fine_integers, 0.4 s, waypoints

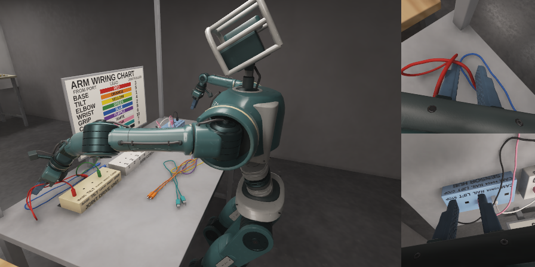R 446 -581 194, 35 0 -94, 0 100 0, 30. L 705 326 88, 59 35 -73, 59 -81 9, 24. Base. Camera -63 753 598, 30 -87 -39, -94 -33 3
44603,-58062,19369,17,27888,29,2986,70505,32599,8814,-26349,-9069,-10851,2374,0,0,0

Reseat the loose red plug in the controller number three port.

44597,-58086,19315,2,27896,13,2986,71368,33782,6968,-26340,-7520,-10530,2364,2,-14,-2
